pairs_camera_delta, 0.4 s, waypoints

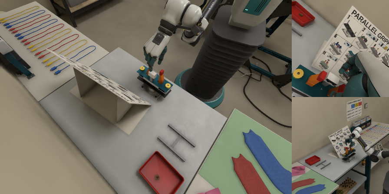R 42 -140 594, -5 52 85, -66 63 -42, 28, tips 15 17 125, 15 76 126, 7 43 70, -10 40 63, -22 40 56. Base. Camera 630, 2 -50 -87

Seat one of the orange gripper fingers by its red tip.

position x=+34 y=-45 z=-4 rotation rx=+0.2 ry=+0.1 rz=-0.1 grip=+44 thumb thumb_x=+0 thumb_y=-29 thumb_z=-1 index index_x=+1 index_y=+29 index_z=-1 middle middle_x=-1 middle_y=+0 middle_z=+3 ring ring_x=+0 ring_y=+0 ring_z=+3 little little_x=+0 little_y=+0 little_z=+3 | base forward=+0 left=+0 turn_left=+0.0
